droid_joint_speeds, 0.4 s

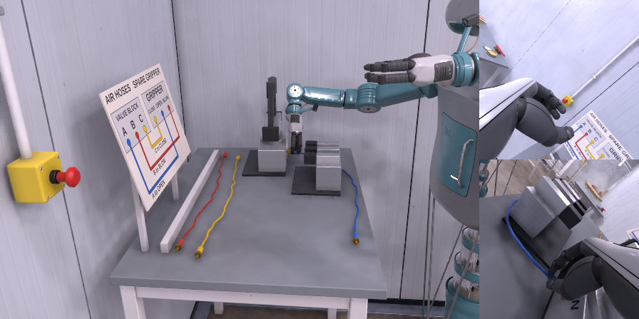R joints 57 47 -28 53 89 -94 -90, 521 -422 937, 7 0 -100, 14 99 1, 5, tips 19 38 123, 27 57 125, 4 59 125. L joints 53 58 3 141 44 -87 130, 461 298 1364, 79 -61 -5, -61 -79 4, 26, tips 15 -26 124, 21 -67 125, 4 -67 125. Torso joints 332. Base. Camera 735 1157 1520, 0 -93 -36, -100 2 -5

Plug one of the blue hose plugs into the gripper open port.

[-0.09, 0.06, 0.03, 0.16, 0.04, -0.03, 0.11, 1.00, -0.003, -0.009, 0.008, 0.002, 0.007, 0.005, 0.000, 0.003, 0.001, -0.02, 0.01, 0.03, 0.01, 0.02, 0.00, 0.00, 0.73, 0.000, 0.000, 0.000, 0.000, 0.000, 0.000, 0.000, 0.000, 0.000, 0.000, 0.000, 0.000, 0.000]
